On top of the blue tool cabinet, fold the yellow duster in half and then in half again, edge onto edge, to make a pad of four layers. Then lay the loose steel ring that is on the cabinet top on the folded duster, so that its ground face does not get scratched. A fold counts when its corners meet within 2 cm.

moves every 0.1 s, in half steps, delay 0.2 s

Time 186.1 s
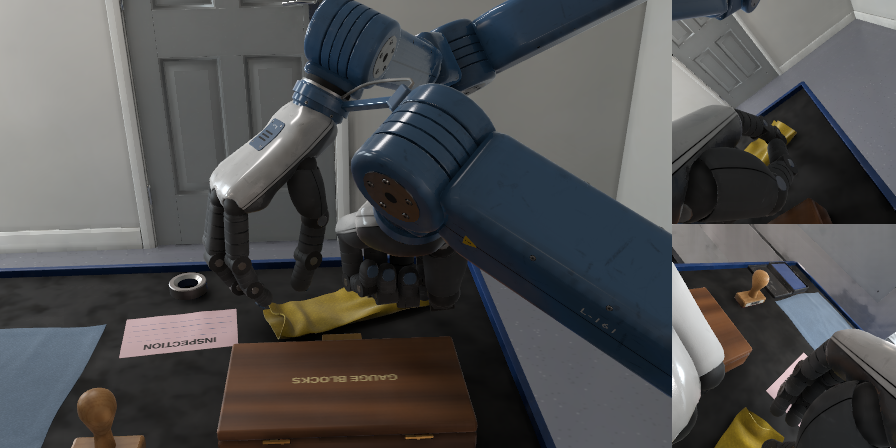C525 R483600426507600498410505457026t521543677i530590678m506590678r482591673l461594655e548565542 L519603403500600503505503400000t547389634i541344673m508443590r486446583l469447577e606581324

R501528502
R504530502e504508500
R504524502
R502518503
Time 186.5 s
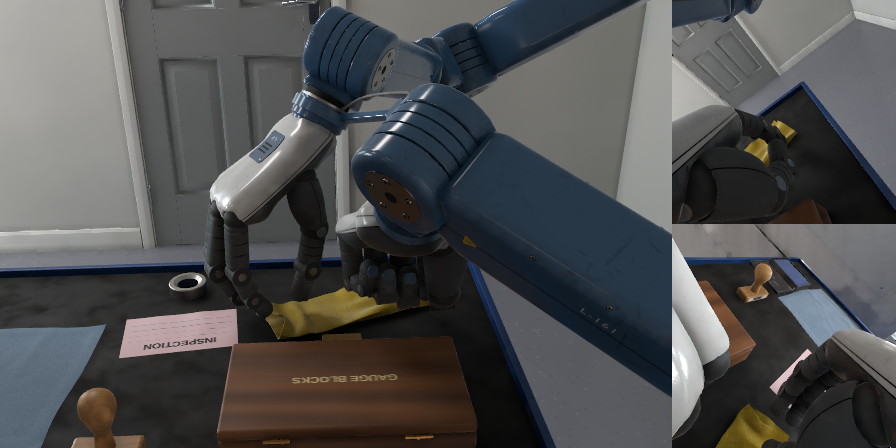C525 R483605426507600498410505457026t521543677i530590678m506590678r482591673l461594655e549567542 L519603403500600503505503400000t547389634i541344673m508443590r486446583l469447577e606581324

R504516502
hold
R504506502
hold
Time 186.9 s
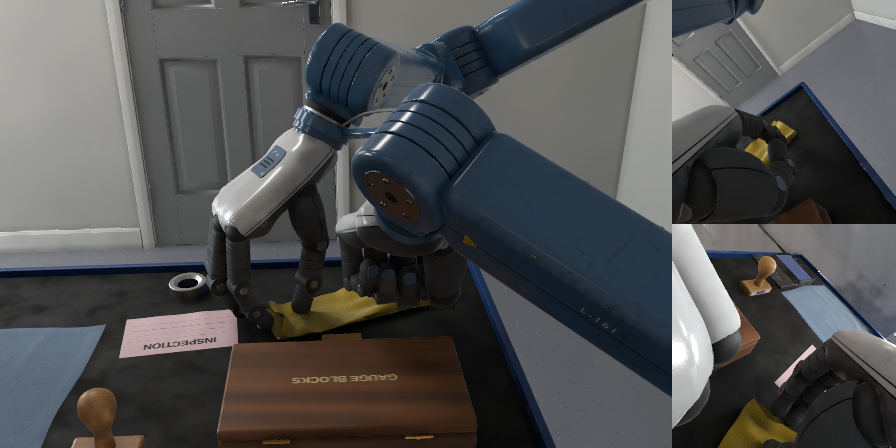C525 R482608426506600498410504457026t521543677i530590678m506590677r482591673l461594655e550568542 L519603403500600503505503400000t547389634i541344673m508443590r486446583l469447577e606581324

Rm500501501
Rt500502500i500499500m500500501r500498500l500498500
R501506502i500501500m500501501r500496500l500496500
R498506501t501510498i500496499m500499500r500495500l500495500
R497506499t502517495i500492498m500497499
R497506499t502521493i500490497m500496499r500498500l500498500
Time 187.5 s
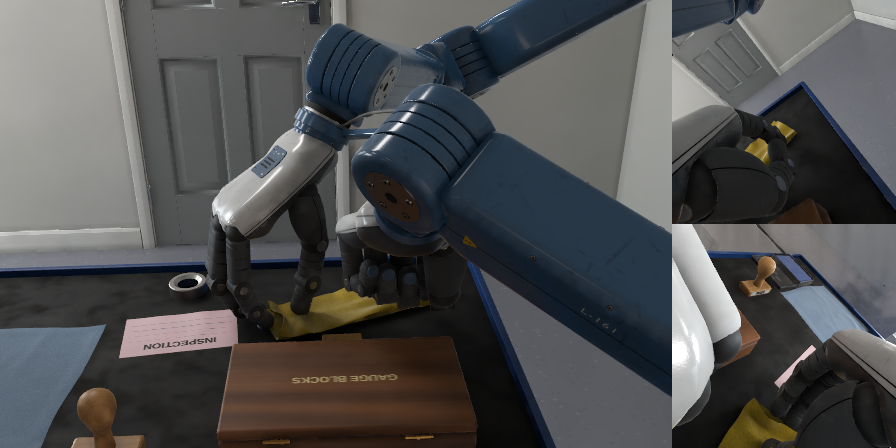C525 R482608426506600498410504457023t521544677i530589677m506589677r482588673l461591655e550568542 L519603403500600503505503400000t547389634i541344673m508443590r486446583l469447577e606581324

R497504499r500498500
R497502499i500496499l500498500
Rt500506498m500500501
Ri499496499m500500501r500499500
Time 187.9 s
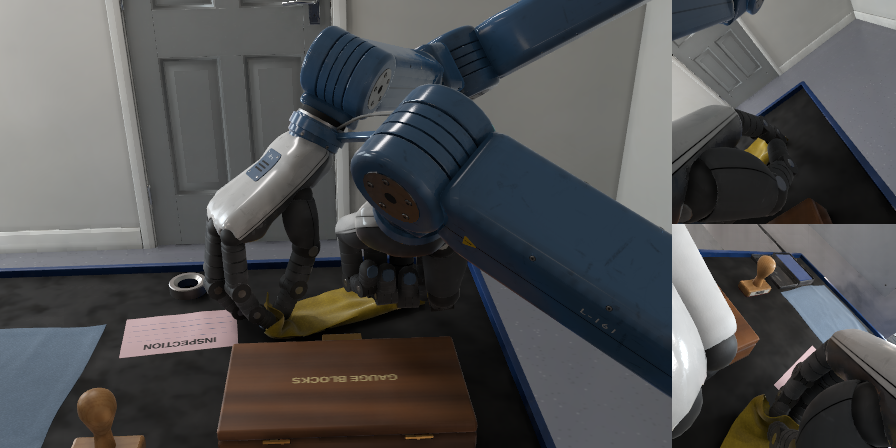C525 R481608425506600498410505457000t523561672i530581675m506583675r482585673l461588655e549567541 L519603403500600503505503400000t547389634i541344673m508443590r486446583l469447577e606581324

Rt500507498i499495499l500499500
R501502502m500499501r500498500
Rt501508498i500494499l500499500
R501502502t501509497m500499500r500498500l500498500
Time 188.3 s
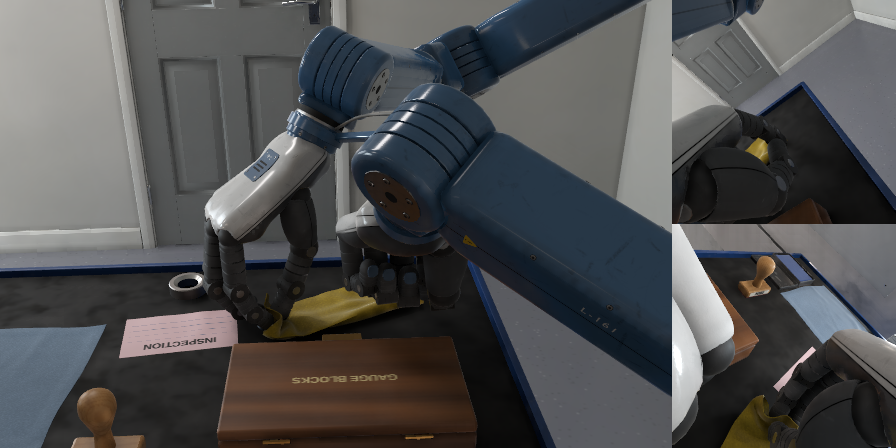C525 R480608425506600498410505457000t523561672i529581676m506582676r482583673l460586655e549567541 L519603403500600503505503400000t547389634i541344673m508443590r486446583l469447577e606581324

Ri500493498m500499500r500498500
Rt501510497m500498500l501498500
Ri500493498
Ri500492498r500499500
Rt501511496m500499500l500499500
Rm500498500r500498500
Ri499491497l500498500
hold
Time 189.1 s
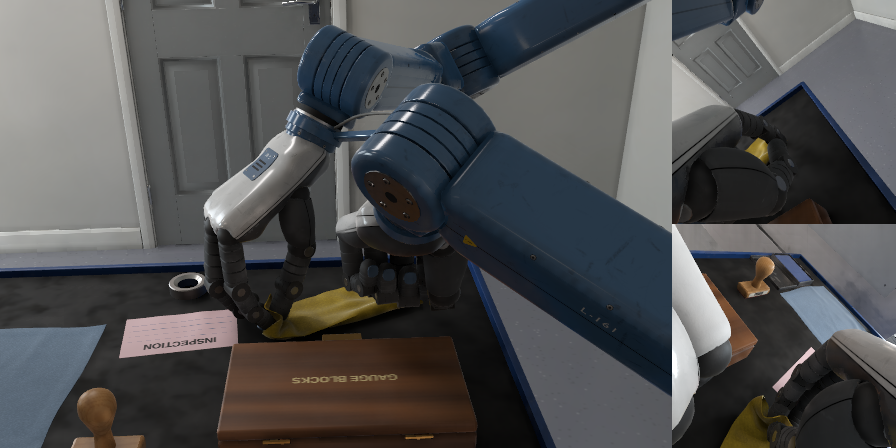C525 R480608425506600498410505457000t523561673i530581677m506578676r482579673l461581655e549567541 L519603403500600503505503400000t547389634i541344673m508443590r486446583l469447577e606581324

Rt501512495
hold
hold
Rt501512496
hold
Ri500490497r500499500
Rm500499499
Rt501513495l500499500
hold
Rm500499500
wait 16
R504498502
R504492502
R505482502
R506470503
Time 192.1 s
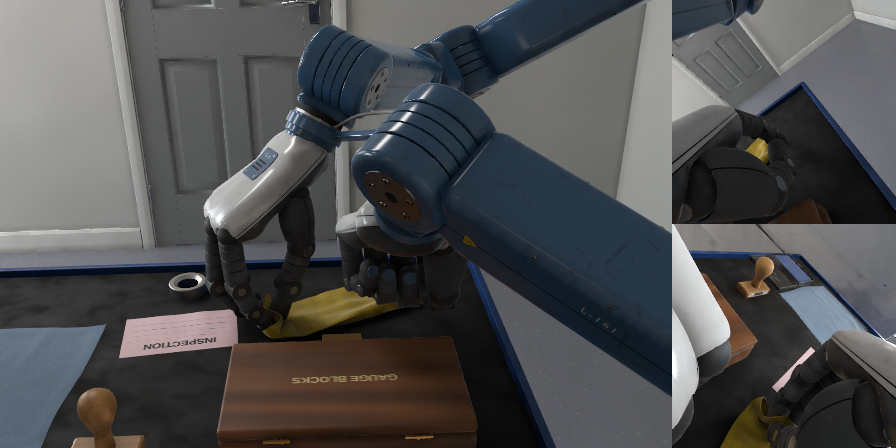C525 R480608425506600498410505457000t522562673i530581677m506578676r482578673l461580655e549567541 L519603403500600503505503400000t547389634i541344673m508443590r486446583l469447577e606581324

R510464506
R511464507
R507476505
hold
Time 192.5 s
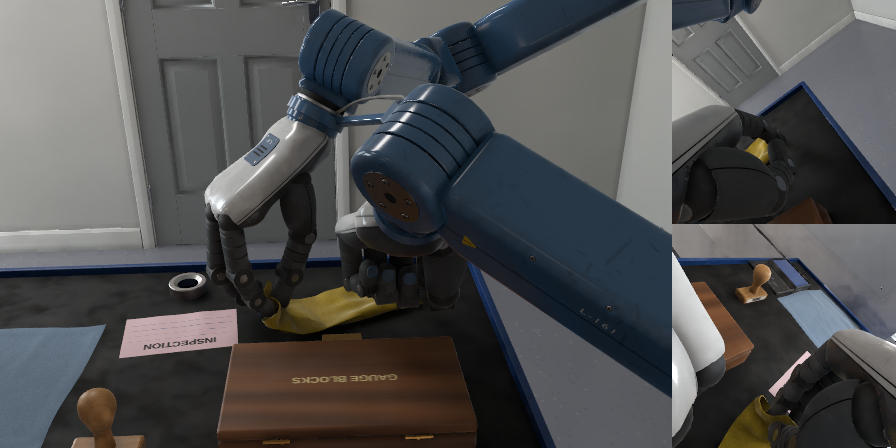C525 R482602426506600498410505457000t522562673i530581677m506578676r482578673l461580655e548565541 L519603403500600503505503400000t547389634i541344673m508443590r486446583l469447577e606581324

hold
hold
hold
hold
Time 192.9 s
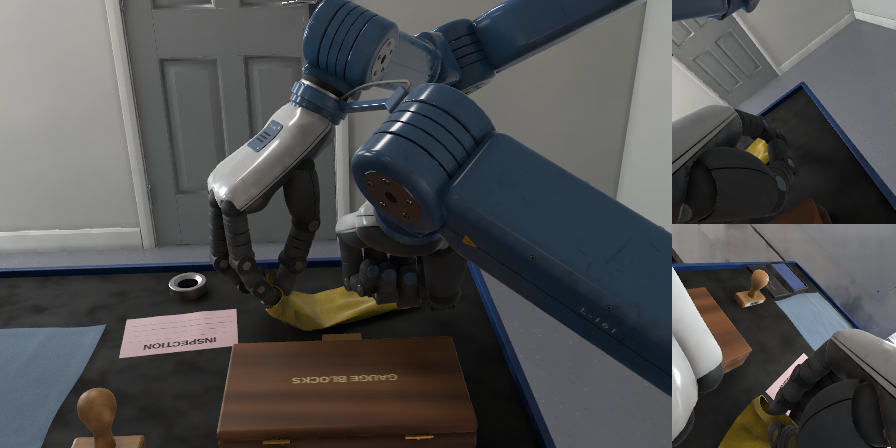C525 R482600426507600498410505457000t522562673i530581677m506578676r482578673l461580655e548565541 L519603403500600503505503400000t547389634i541344673m508443590r486446583l469447577e606581324

hold
hold
hold
hold
hold
hold
hold
hold
hold
hold
hold
hold
hold
hold
hold
hold
hold
hold
Rr500499500
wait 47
L500498504
L494502517
L488508532
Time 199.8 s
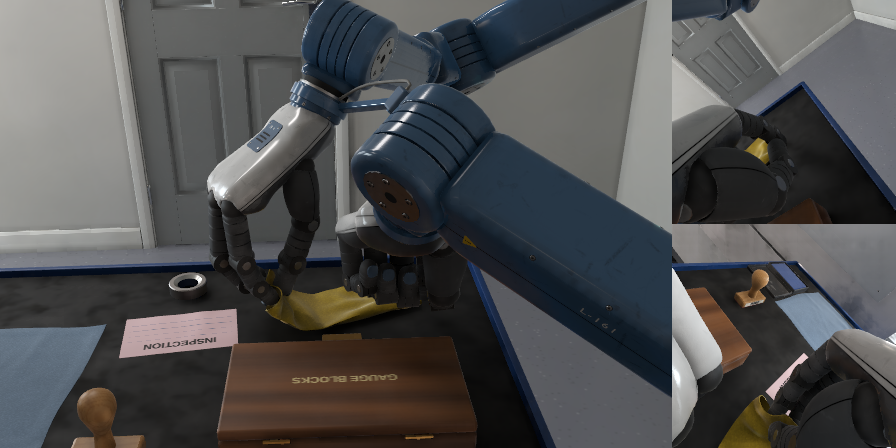C525 R482600426507600498410505457000t522562673i530581677m506578676r483577673l461580655e548565541 L519603403500600503505503400000t547389634i541344673m508443590r486446583l469447577e606581324

L490516531
R505494504 L495520519
R518480508498500504500 L499520507
R533466513494500510500 L502518503
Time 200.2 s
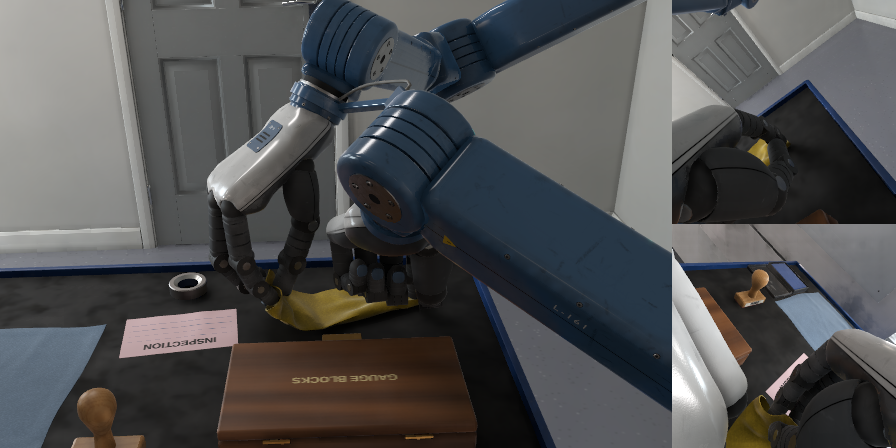C525 R482600426507600498410505457000t522562673i530581677m506578676r482577673l461580655e548565541 L516607409500600503505503400000t547389634i541344673m508443590r486446583l469447577e603583328

R541460520494500513500m500498499 L504510502
R545462523494500513500e507504537 Li500502500
R550470522492500514500 L502504503498500501500
R553480525493500516500
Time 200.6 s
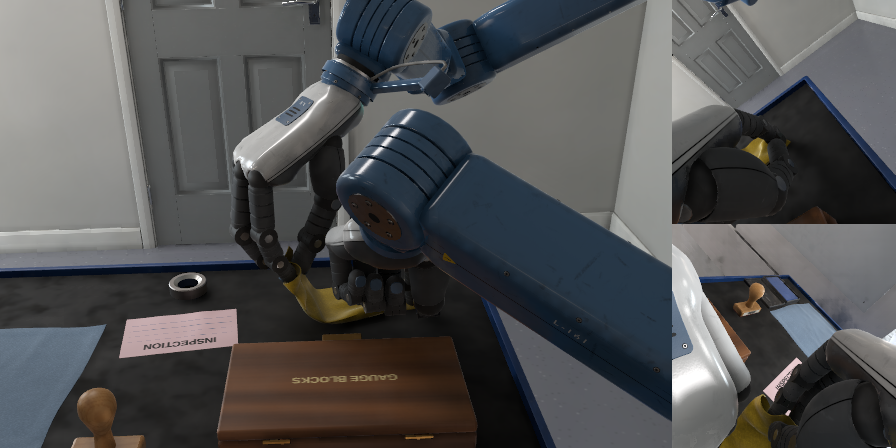C525 R489592429497600493410495457000t522562673i530581677m506578676r482577673l461580655e550566550 L516609409500600504506504400000t547389634i540342672m508443590r486446583l469447577e605584328

R556494526493500516500
R555508524494500513500 Li500502501
R549520521494498510500
R540526518496498509500 Li500503502
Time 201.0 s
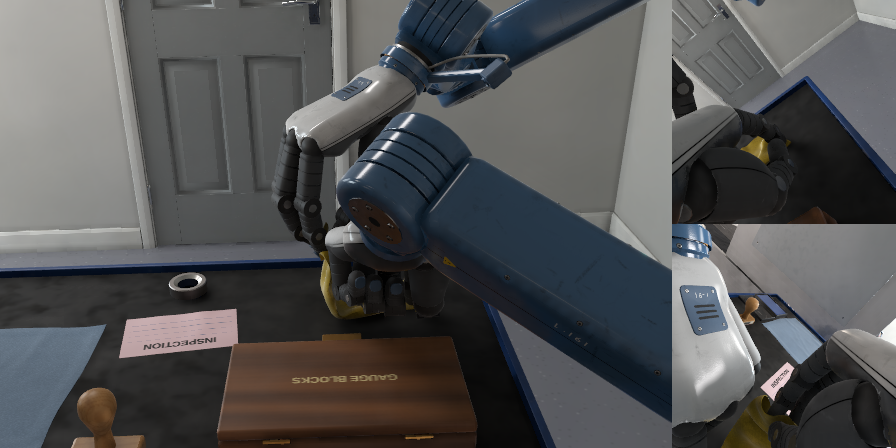C525 R500590434485598487411481458000t522562673i530581677m506578676r482577673l461580655e556572560 L516609409500600505506505400000t547389634i541343671m508443590r486446583l469447577e605585328

R532530516497500506500e524522526
R527530515498500504500
R522528510498500504500 Li500503501
R518522508
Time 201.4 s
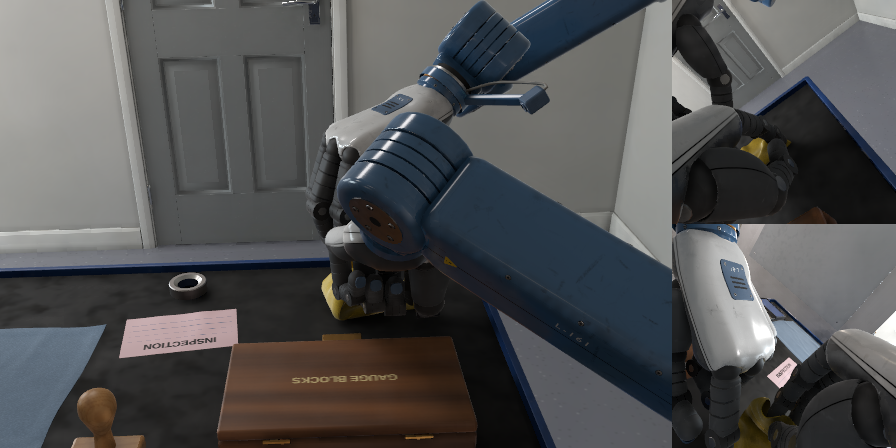C525 R507596437479596484413474459000t522562673i530581677m506578676r483577673l461580655e562578566 L516609409500600505506505400000t547389634i541343672m508443590r486446583l469447577e605585328

R513512506
Li499503501
hold
hold
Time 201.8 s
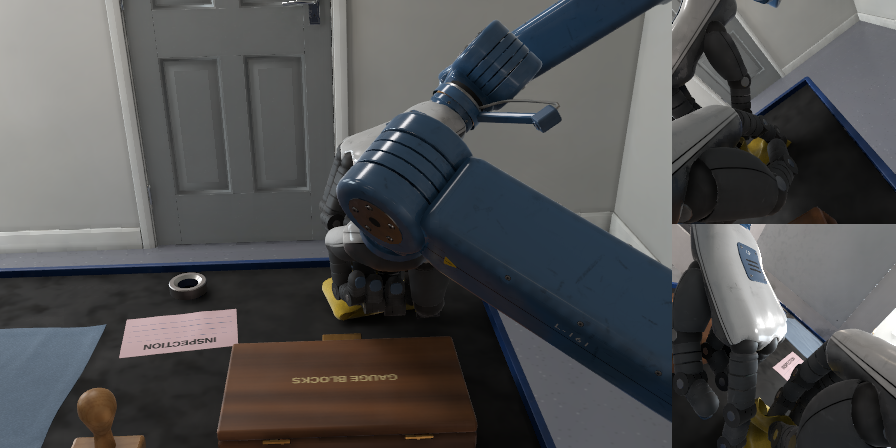C525 R509600438478596484413473459000t522562673i530581677m506578676r483577673l461580655e564580568 L516609409500600505506505400000t547389634i541343672m508443590r486446583l469447577e605585328

Li499504501
hold
hold
hold
Li500504502
L503502501
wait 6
R502498503499500503500 Li499505502
hold
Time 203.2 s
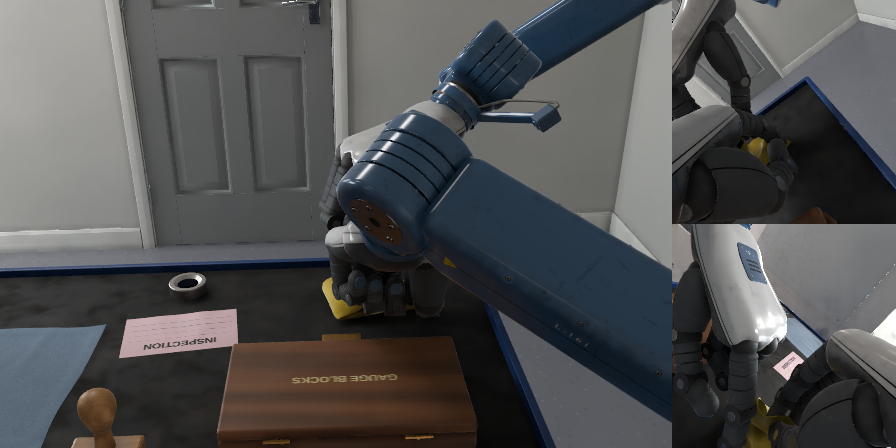C525 R509600438478596484413473459000t522562673i530581677m506578676r483577673l461580655e564580568 L516609409500600505506505400000t547389634i541344672m508443590r486446583l469447577e605585328

R503500501
hold
hold
hold
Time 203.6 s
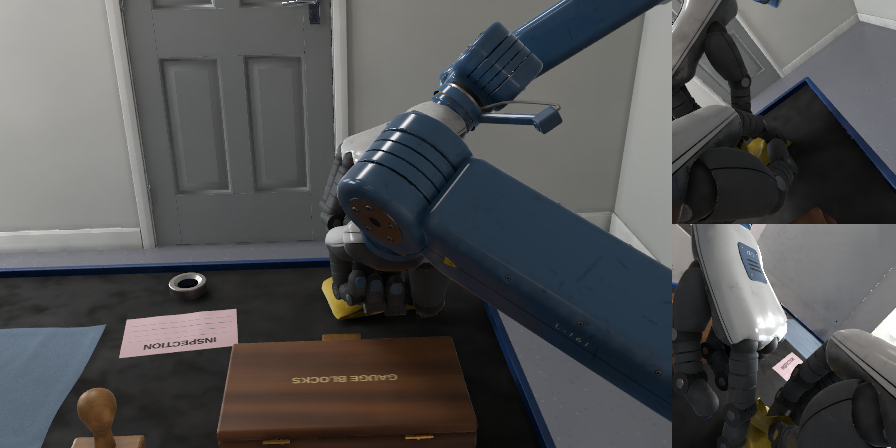C525 R509600438477596484413472459000t522562673i530581677m506578676r483577673l461580655e565581568 L516609409500600505506505400000t547389634i541344672m508443590r486446583l469447577e605585328

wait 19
Li500505501
hold
hold
hold
hold
hold
Li499504502
hold
hold
hold
hold
hold
hold
Li500504502
hold
hold
hold
hold
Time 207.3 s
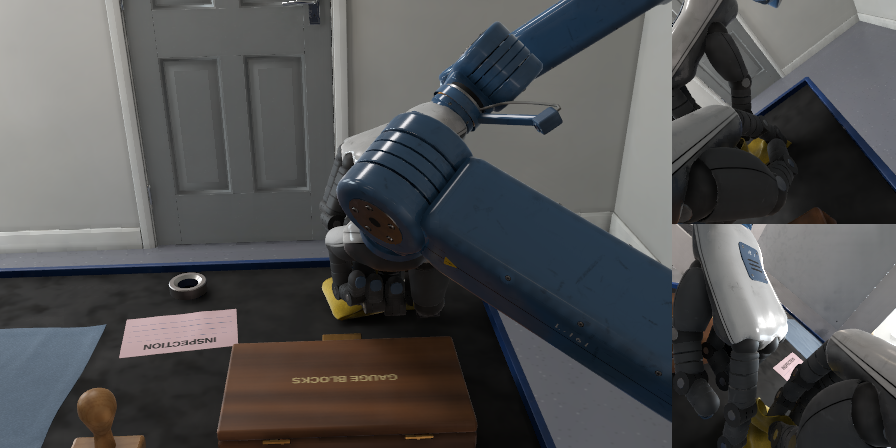C525 R509600438477596484413472459000t522562673i530581677m506578676r483577673l461580655e564581568 L516609409500600505506505400000t547389634i541344672m508443590r486446583l469447577e605585328

hold
hold
Li499504501
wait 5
Li500503502
hold
hold
R513506506 Li499503501
R522514510500502500500
R525516511
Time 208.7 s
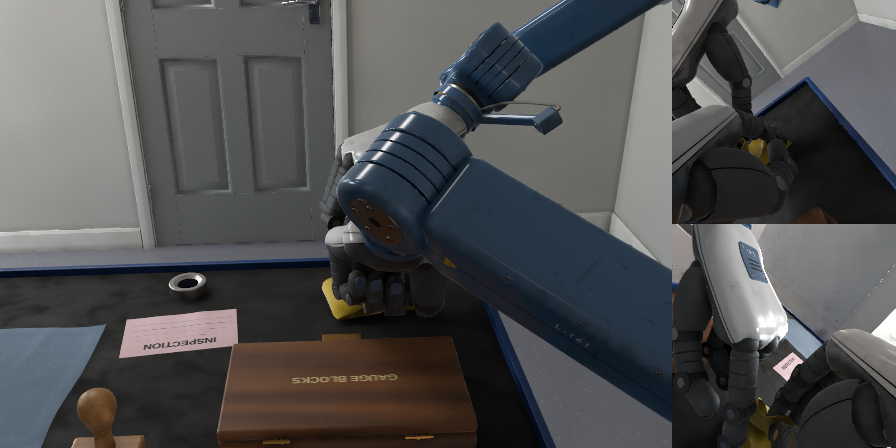C525 R509600438477596484413472459000t522562673i530581677m506578676r483577673l461580655e565581568 L516609409500600505506505400000t547389634i541344673m508443590r486446583l469447577e605585328

R521516509500502500500 Li499503500
R516516507
R512514505500504500500
R510514506 Li500503501
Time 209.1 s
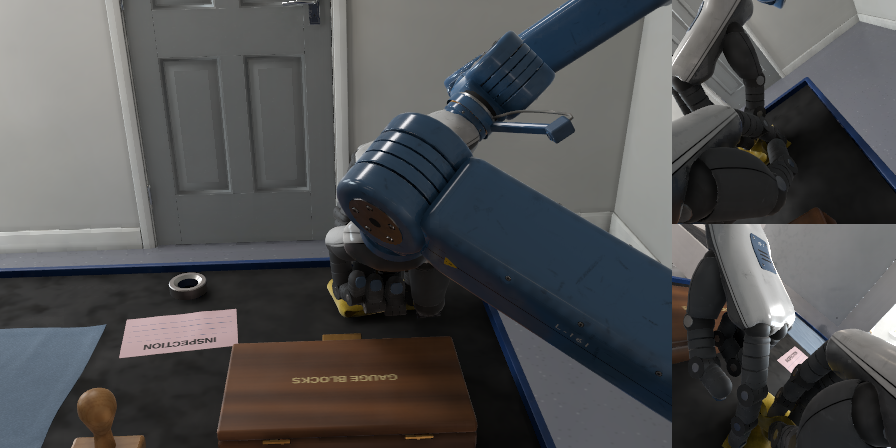C525 R514604439477596484413472460000t522562673i530581677m506578676r483577673l461580655e568584570 L516609409500600505506505400000t547389634i540344672m508443590r486446583l469447577e605585328

R509512504
R505506504
Re496494500 Li500504502
hold
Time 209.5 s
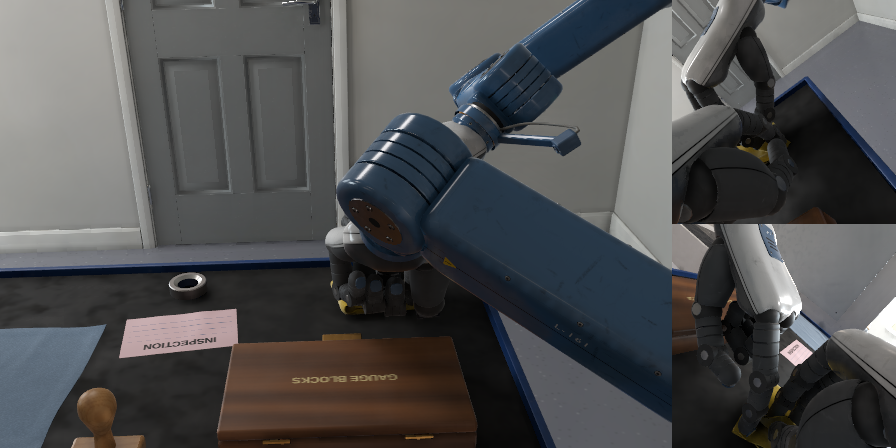C525 R516607440476596484412472462000t522562673i530581677m506578676r483577673l461580655e570586570 L516609409500600505506505400000t547389634i541344672m508443590r486446583l469447577e605585328

hold
R501500502 L503482498
R501502502 L502464492494500501500
L495452482489500501500i500500501
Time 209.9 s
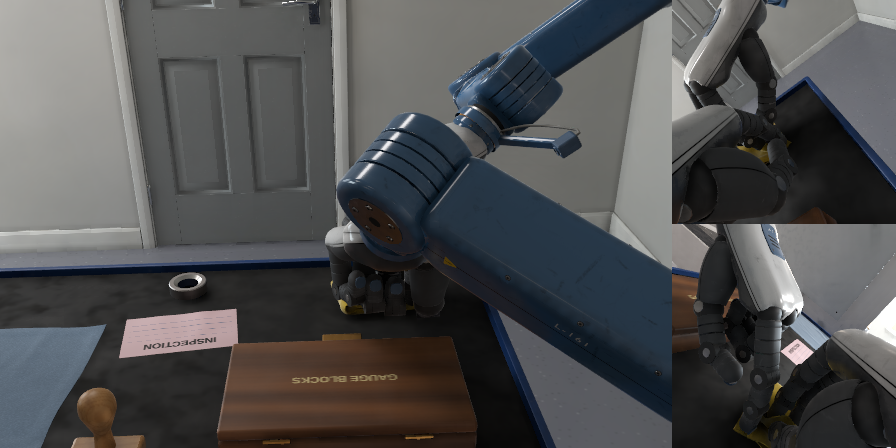C525 R515607440476596484412472461000t522562673i530581677m506578676r483577673l461580655e569585570 L516609409500600505506505400000t547389634i541344672m508443590r486446583l469447577e604584328

L484454477483500498500i500497499
L468462477480500497500
L452472481481500499500
L436482488488500500500
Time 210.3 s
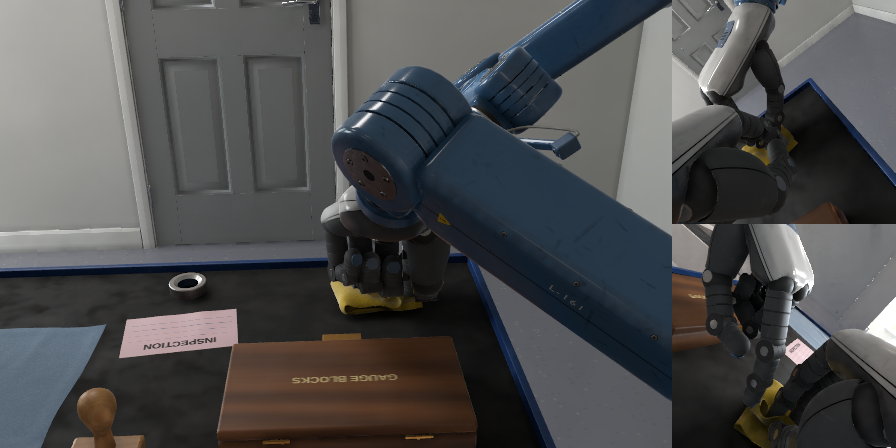C525 R515607440476596484412472461000t522563673i530581677m506578676r483577673l461580655e570586570 L514600404500600496505496400000t547389634i541345673m508443590r486446583l469447577e597578327

L428492499
L443504516
L465508531
L486512540
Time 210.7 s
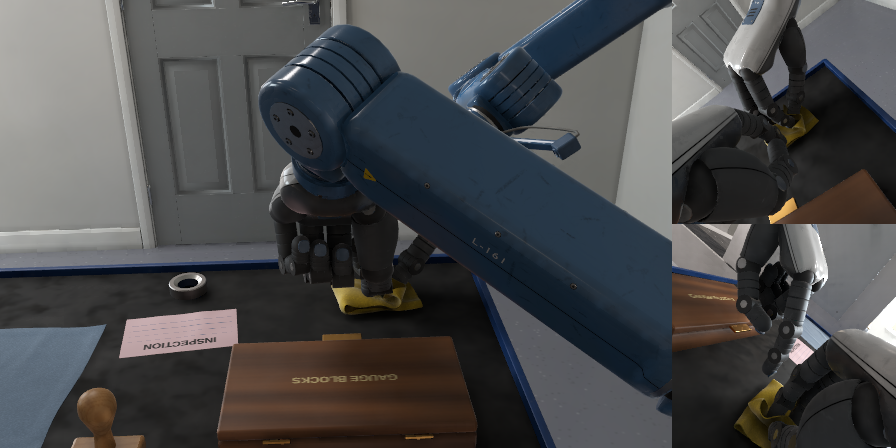C525 R515608440476596484412472461000t522563673i530581677m506578676r483577673l461580655e570586570 L500598402502599490506490401000t547389634i541344672m508443590r486446583l469447577e585574334

L501514543
L506518531
L504520516
L500520504
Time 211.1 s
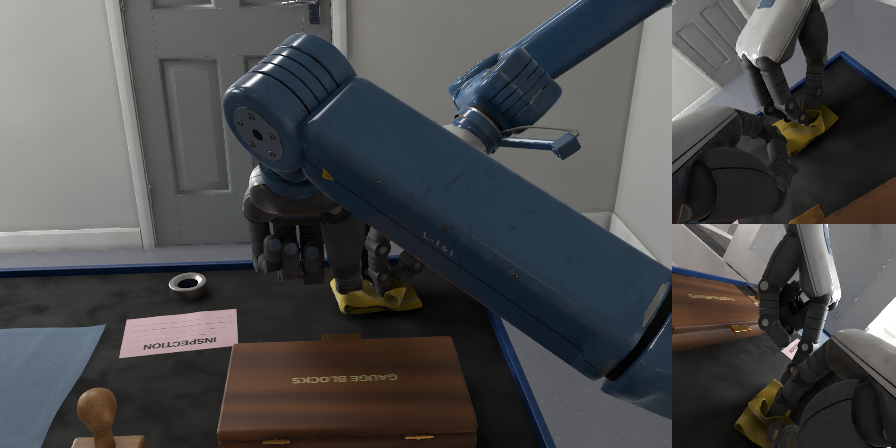C525 R515607440476596484412472461000t522563673i530581677m506578676r483577673l461580655e570586570 L497601409502599489505489401000t547389634i541344672m508443590r486446583l469447577e583576339

L501520502
hold
L503502501
hold
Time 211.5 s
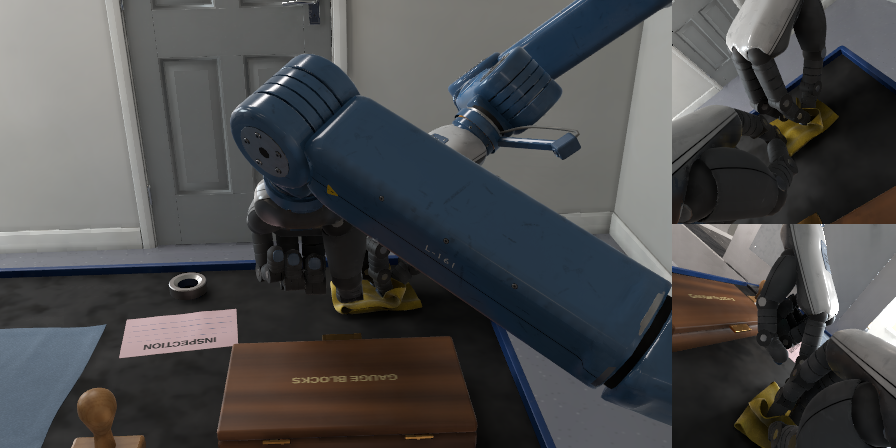C525 R515608440476596484412472461000t522563673i530581677m506578676r483577673l461580655e570586570 L496605410501599490506490401000t547389634i541344672m508443590r486446583l469447577e584577339

hold
R504498502503502494500 L502500503
R504494502505502488500t501506498i499492498m500500501r500502500l500502500
R503492501507500484500t500493501i499500499m500505501r500507500l500507500
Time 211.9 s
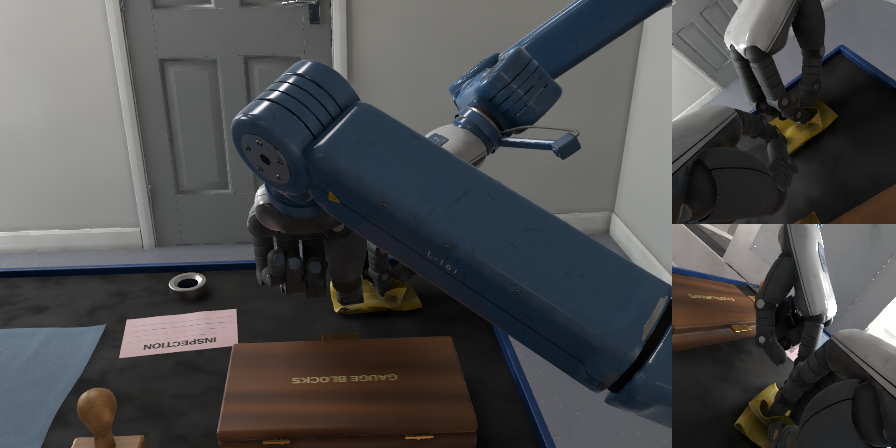C525 R516608440477596485412473462000t522563673i530581677m506578676r483577673l461580655e569585570 L496605410501600490506490401000t547389634i541344672m508443590r486446583l469447577e584578339

R504492502510498481500t499488503i499502500m500504501l500506500
R504488502509500479500t500484503i500506500m500507501r500508500l500507500
R501484502509500479500t500491502i500504501m500504501r500503500l500503500
R501484502508500482500t500493501i500505501m500505501r500505500l500505500
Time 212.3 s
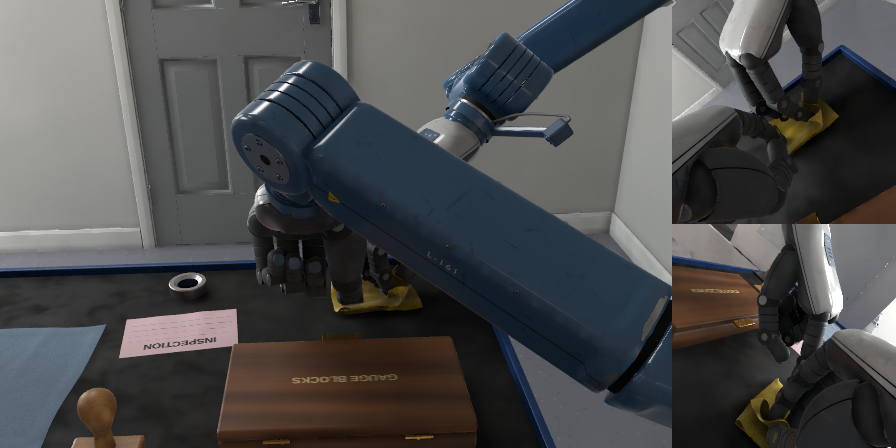C525 R517607440489599490409486460007t521554675i529582677m506583677r482583673l461586655e564582565 L496606410501600490506490401000t547389634i541344672m508443590r486446583l469447577e584578339

R504480502506500487500t500498500i500502500m500502500r500502500l500502500
R504480502503500494500t500496500i500505500m500504500r500505500l500505500e483480491
R501480502t500494500i500506500m500505500r500506500l500506500
R501486502t500495500
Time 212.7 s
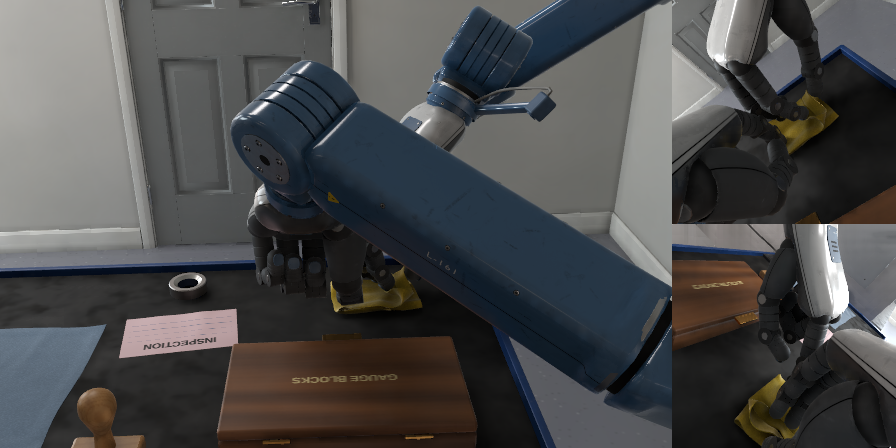C525 R517604441501600495408499460021t521545676i530587678m506588678r482588673l461591655e560578562 L496606410501600490506490401000t547389634i541344672m508443590r486446583l469447577e584577339

Rl500502500
Rm500501500
hold
hold
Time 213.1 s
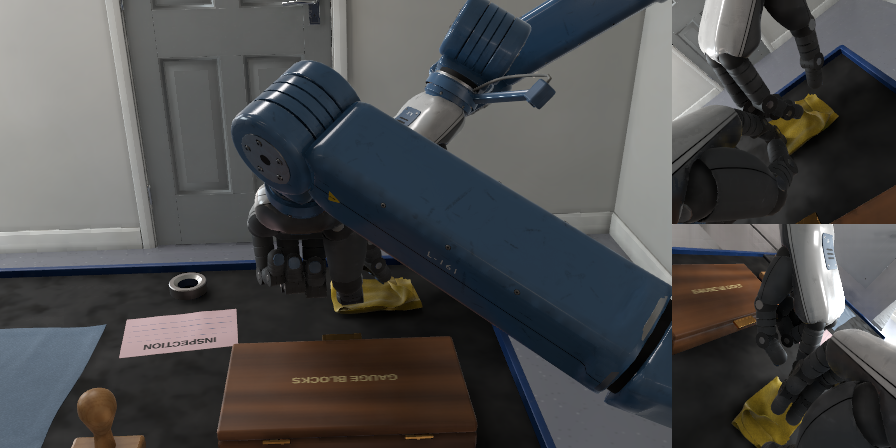C525 R517602441502600495408500460032t521540676i530593678m506593678r482594673l461597655e560577562 L496606410501600490506490401000t547389634i541344672m508443590r486446583l469447577e584577339

R503506501503504501500
R506516499505508502500
R513516499506510503500 L503500501
R515510503506512503500
R519502505505512502500
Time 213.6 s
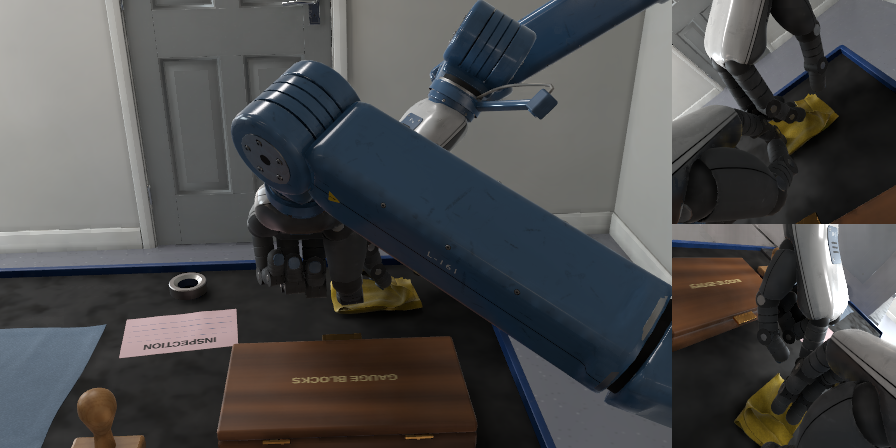C525 R518604440500600498406500465032t521540676i530593678m506593678r482594673l461597655e560578559 L496606410501600490506490401000t547389634i541344672m508443590r486446583l469447577e584577339

R521498509503510501500
R522498510
R523500512
R522500510
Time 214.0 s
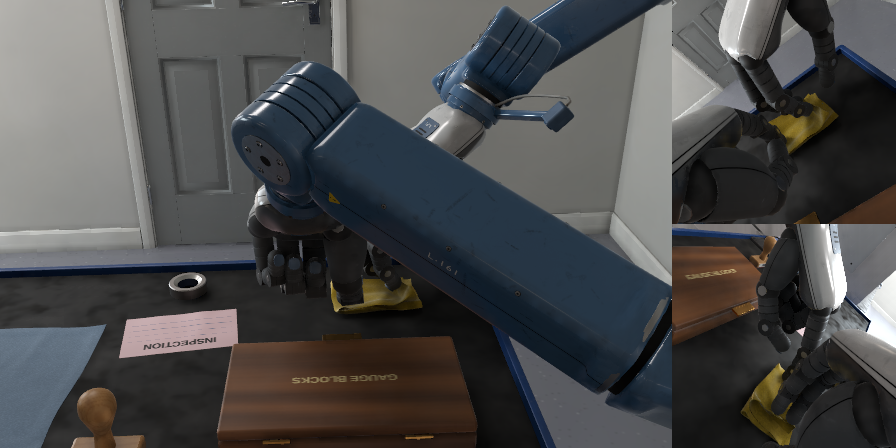C525 R522605442499600500404499472032t521540676i530593678m506593678r482594673l461597655e561580558 L497606410501600491506491401000t547389634i541344672m508443590r486446583l469447577e584577339

R519502510
R516504507
R510504506
R505504504
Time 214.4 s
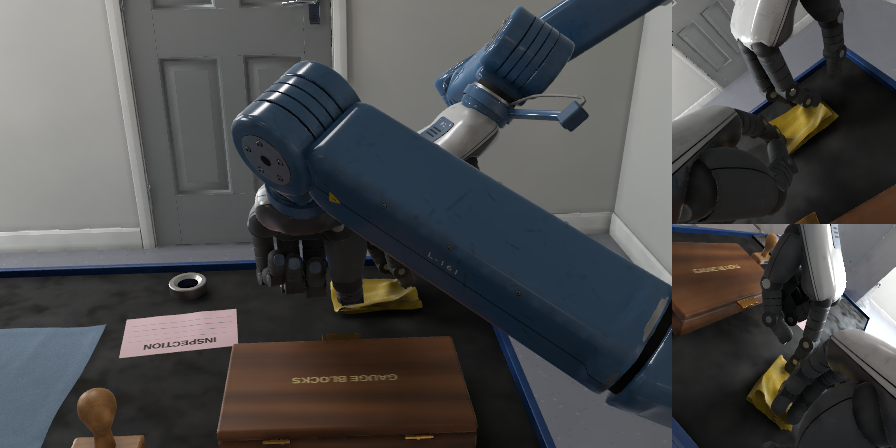C525 R526606444499600500404499472032t521540676i530593678m506593678r482594673l461597655e562581559 L497606410501600491506491401000t547389634i541344672m508443590r486446583l469447577e584577339

R504504502
hold
hold
R502502503
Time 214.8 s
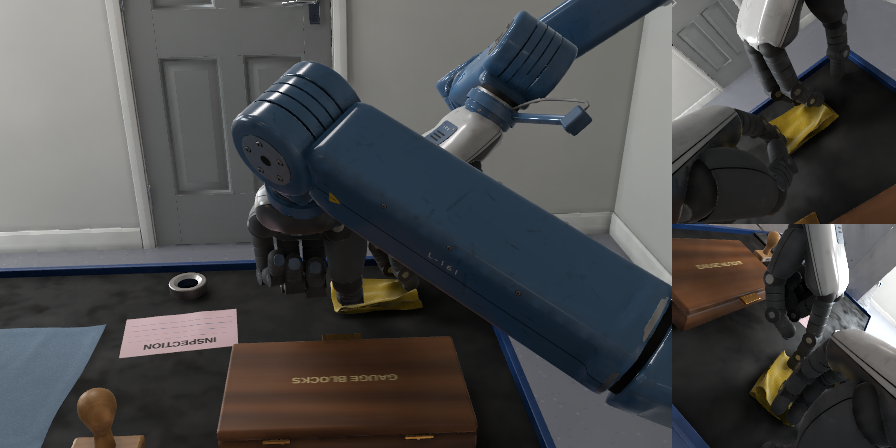C525 R527607444499600500404499472032t521540676i530593678m506593678r482594673l461597655e562582559 L497606410501600491506491401000t547389634i541344672m508443590r486446583l469447577e584577339

hold
R501488502
R498472501
R492464498
R485464495e480478486
R482470492e480478486
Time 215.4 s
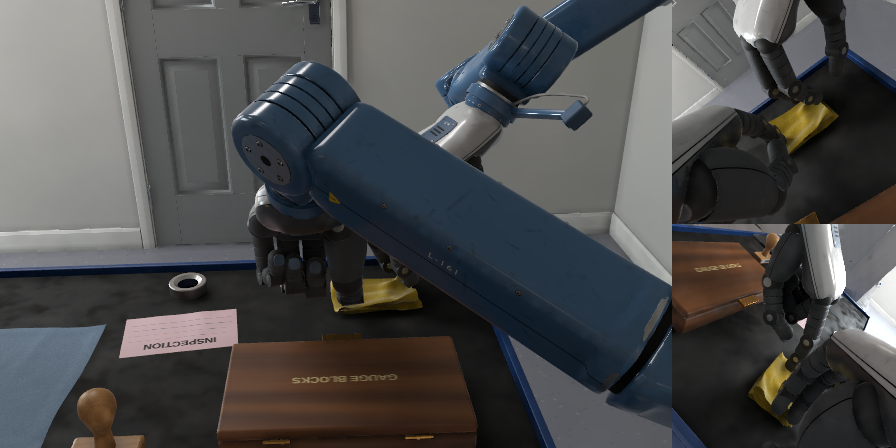C525 R526603444499600500404499472032t521540676i530593678m506593678r482594673l461597655e561580558 L497606410501600491506491401000t547389634i541344672m508443590r486446583l469447577e584577339

R479476491e485484486
R490488494e493492492
hold
R502498503
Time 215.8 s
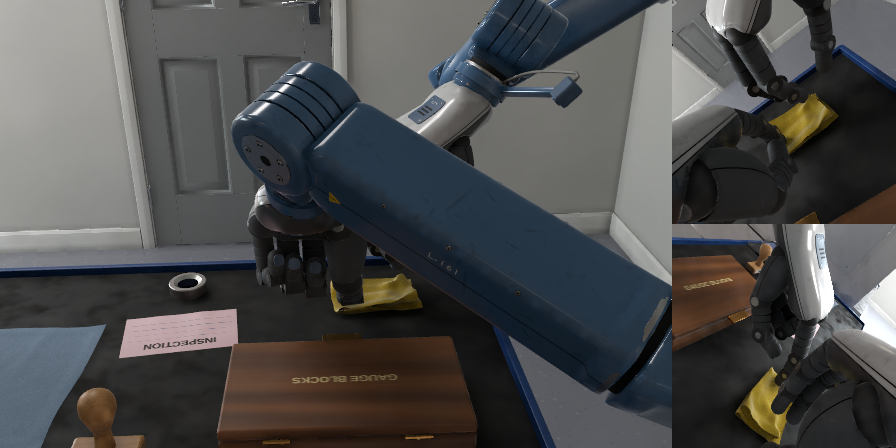C525 R522598442500600501404500472032t521540676i530593678m506593678r482594673l461597655e558577555 L497606410501600491506491401000t547389634i541344672m508443590r486446583l469447577e584577339

Li500501501
hold
hold
R479490516500506500500t500496500i500503500m500504500r500503500l500504500
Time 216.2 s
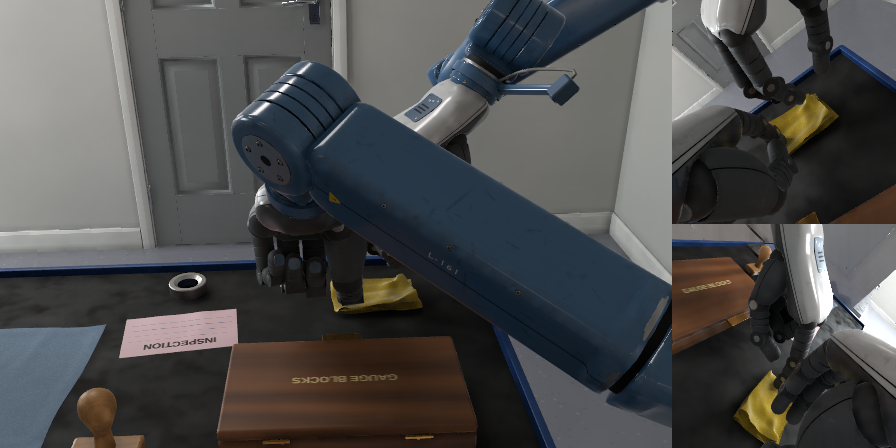C525 R522598442500600500404500471032t521540676i530593678m506593678r482594673l461597655e558577556 L497605410501600491506491401000t547389634i541344673m508443590r486446583l469447577e584577339

R456480532500510500500t500493500i500507500m500507500r500507500l500507500
R437472543499514498500t500490500i500510500m500510500r500510500l500510500
R425472543500516500500t500490500i500510500m500510500r500510500l500510500
R415478532500516500500t500493500i500507500m500507500r500507500e482474505 Li501501500
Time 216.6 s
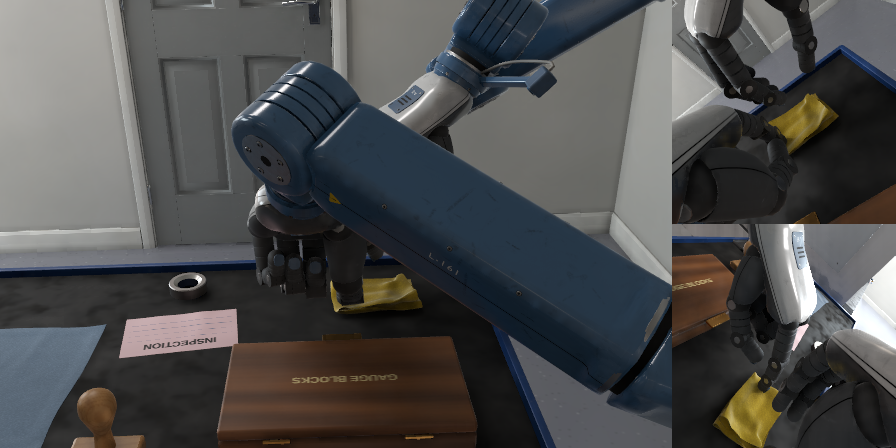C525 R513595447500600500402500478046t521533676i530600678m506600678r482601673l461604655e557574558 L497606410501600491506491401000t547389634i541344673m508443590r486446583l469447577e584577339

R405484519499516503500e480472493
R400488506499514503500e478474478 Li500500499
R399494496499514503500e478476464 L503498501
R397498489499514503500e478476457 L503482498
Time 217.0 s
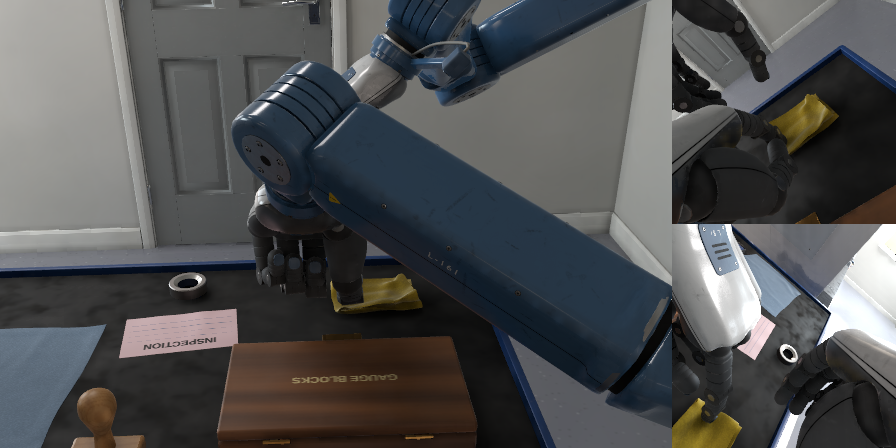C525 R493592451501600500401501489060t521526676i530607678m506607678r482608673l461610655e553569557 L496606410501600491506491401000t547389634i541344672m508443590r486446583l469447577e584577339

R399498488500512504500 L508466493
R404500485500508504500 L517458490
R410502480 L532464487
R416502478 L545472481e520502482
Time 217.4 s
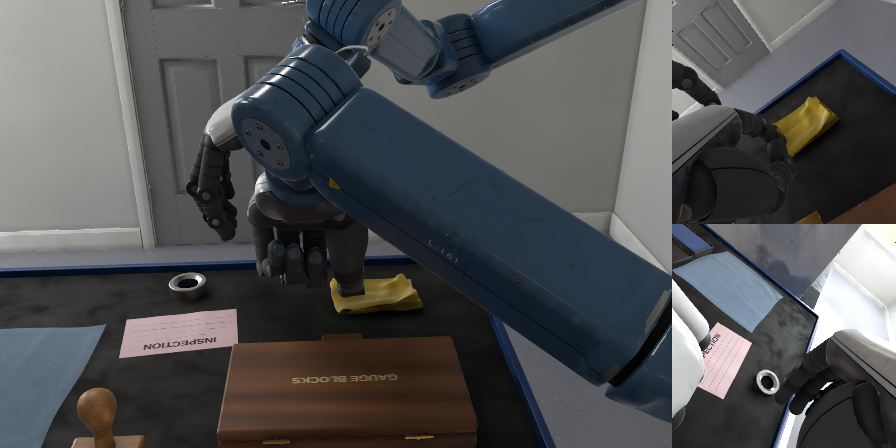C525 R470592449503600501400503497060t521526676i530607678m506607678r482608673l461611655e548563547 L498600409501599490506490401000t547389634i541344672m508443590r486446583l469447577e584575337

R425502478 L555480483
R445502485 L555488492
R467500491 L551498501
R486498499 L543508510
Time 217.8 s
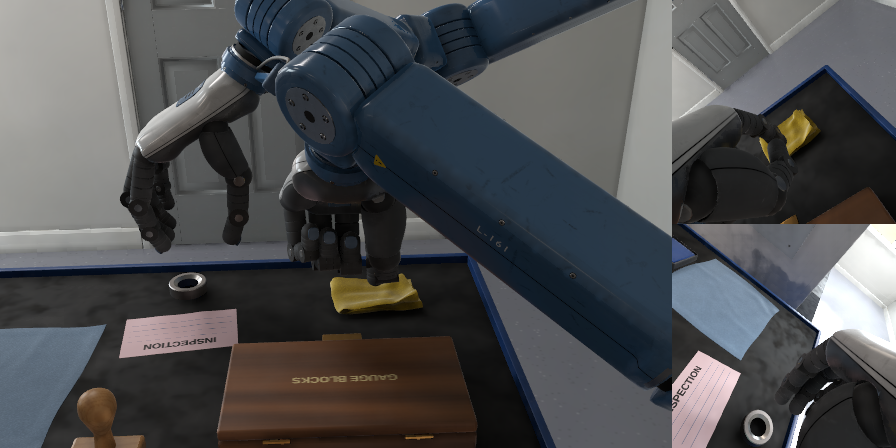C525 R454593444503600501400503497060t521526676i530607678m506607678r482608673l461611655e544558537 L508596405500599490506490401000t547389634i541344672m508443590r486446583l469447577e591576331

L531514514
L517518513
L506522510
L501522506
